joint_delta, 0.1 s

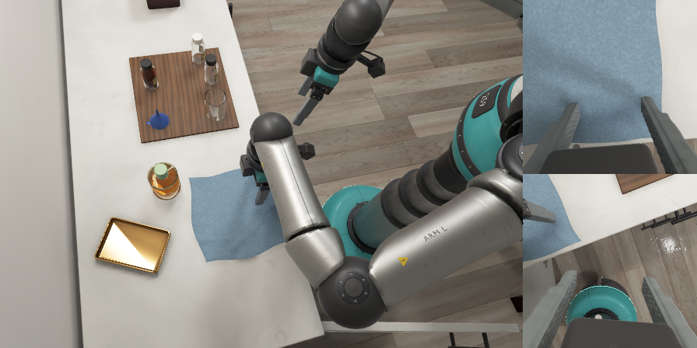R joints 88 6 -85 97 -100 90 -109, 371 108 159, 15 9 -99, 33 -94 -4, 67. L joints 57 62 -71 108 72 -85 88, 374 262 32, 1 1 -100, 70 -71 0, 63. Torso joints 229. Camera 283 554 765, 12 -40 -91, -86 -50 11

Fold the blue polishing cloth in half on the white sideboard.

R483468475501454465492496 L504504502494500498490493
